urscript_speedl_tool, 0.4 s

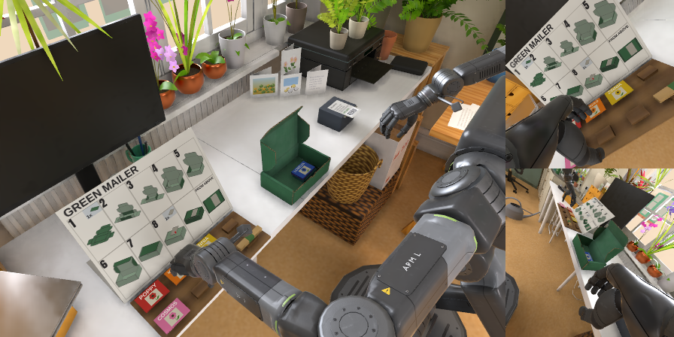R 467 731 920, -17 99 -3, -97 -17 -16, 31, tips 15 24 124, 21 70 126, 4 70 125, -13 71 122, -28 72 109. L -150 782 436, 0 100 0, 76 0 -65, 64, tips 15 -7 124, 21 -86 125, 4 -86 125, -12 -87 122, -28 -89 109. Base. Camera 1609, -1 69 72, 100 2 0

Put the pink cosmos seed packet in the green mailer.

speedl(in_tool([0.000, 0.001, 0.000, 0.00, 0.00, 0.00]), a=5) # right
rq_move(172) # right
set_thumb([0.000, 0.000, 0.000]) # right
set_index([0.000, 0.000, 0.000]) # right
set_middle([0.000, 0.000, 0.000]) # right
set_ring([0.000, 0.000, 0.000]) # right
set_little([0.000, 0.000, 0.000]) # right
speedl(in_tool([-0.168, -0.004, 0.070, 0.00, 0.00, 0.00]), a=5) # left
rq_move(85) # left
set_thumb([0.000, 0.000, 0.000]) # left
set_index([0.000, 0.000, 0.000]) # left
set_middle([0.000, 0.000, 0.000]) # left
set_ring([0.000, 0.000, 0.000]) # left
set_little([0.000, 0.000, 0.000]) # left
set_base([0.000, 0.000, 0.000])
